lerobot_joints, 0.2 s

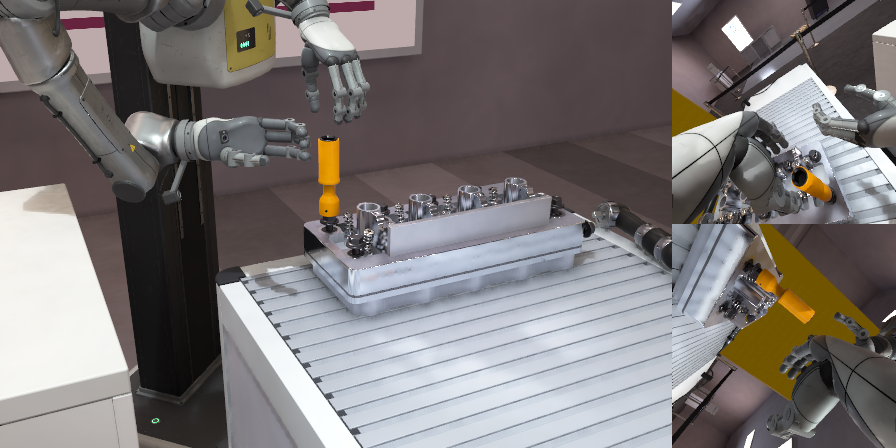R joints 26 102 -103 134 -92 -80 59, 373 -411 273, 90 -43 5, 43 90 2, 63, tips 12 11 134, 25 90 135, 6 90 135, -11 91 132. L joints 119 10 -85 102 -110 66 -85, 384 -253 307, 1 -1 -100, -84 54 -1, 66, tips 12 -10 134, 25 -92 135, 6 -92 136, -11 -93 131. Torso joints 743. Camera 820 -1368 612, -33 86 -39, 94 35 -1
{"right_j1.pos": 25.9, "right_j2.pos": 102.4, "right_j3.pos": -103.3, "right_j4.pos": 134.2, "right_j5.pos": -91.7, "right_j6.pos": -79.5, "right_j7.pos": 58.8, "right_grip.pos": 61, "right_thumb_x.pos": 12.2, "right_thumb_y.pos": 11.2, "right_thumb_z.pos": 133.8, "right_index_x.pos": 25.4, "right_index_y.pos": 90.3, "right_index_z.pos": 135.3, "right_middle_x.pos": 6.4, "right_middle_y.pos": 90.1, "right_middle_z.pos": 135.3, "right_ring_x.pos": -11.1, "right_ring_y.pos": 91.0, "right_ring_z.pos": 131.7, "left_j1.pos": 118.8, "left_j2.pos": 9.6, "left_j3.pos": -85.5, "left_j4.pos": 102.3, "left_j5.pos": -109.7, "left_j6.pos": 65.9, "left_j7.pos": -84.6, "left_grip.pos": 64, "left_thumb_x.pos": 12.0, "left_thumb_y.pos": -10.0, "left_thumb_z.pos": 133.7, "left_index_x.pos": 25.3, "left_index_y.pos": -92.1, "left_index_z.pos": 135.3, "left_middle_x.pos": 6.3, "left_middle_y.pos": -92.2, "left_middle_z.pos": 135.5, "left_ring_x.pos": -11.3, "left_ring_y.pos": -92.8, "left_ring_z.pos": 131.5, "t1.pos": 743.2}

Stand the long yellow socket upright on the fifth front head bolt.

{"right_j1.pos": 25.9, "right_j2.pos": 102.4, "right_j3.pos": -103.3, "right_j4.pos": 134.2, "right_j5.pos": -91.7, "right_j6.pos": -79.4, "right_j7.pos": 58.9, "right_grip.pos": 61, "right_thumb_x.pos": 12.6, "right_thumb_y.pos": 11.0, "right_thumb_z.pos": 133.8, "right_index_x.pos": 25.3, "right_index_y.pos": 91.0, "right_index_z.pos": 135.3, "right_middle_x.pos": 6.4, "right_middle_y.pos": 90.5, "right_middle_z.pos": 135.3, "right_ring_x.pos": -11.1, "right_ring_y.pos": 90.8, "right_ring_z.pos": 131.7, "left_j1.pos": 120.5, "left_j2.pos": 11.5, "left_j3.pos": -83.3, "left_j4.pos": 101.7, "left_j5.pos": -106.1, "left_j6.pos": 66.6, "left_j7.pos": -87.7, "left_grip.pos": 64, "left_thumb_x.pos": 12.1, "left_thumb_y.pos": -10.4, "left_thumb_z.pos": 133.7, "left_index_x.pos": 25.3, "left_index_y.pos": -92.3, "left_index_z.pos": 135.3, "left_middle_x.pos": 6.3, "left_middle_y.pos": -91.6, "left_middle_z.pos": 135.5, "left_ring_x.pos": -11.2, "left_ring_y.pos": -93.0, "left_ring_z.pos": 131.5, "t1.pos": 743.0}
